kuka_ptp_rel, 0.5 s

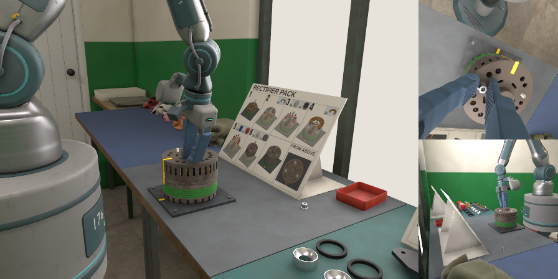R joints -17 25 134 32 27 -40, 364 164 135, -12 22 -97, -45 86 25, 17. Torso joints 255. Camera 328 -632 399, 10 96 -27, 99 -11 0

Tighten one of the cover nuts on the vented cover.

PTP_REL {A1 -0.48, A2 0.10, A3 -0.56, A4 -2.41, A5 1.02, A6 -2.94}
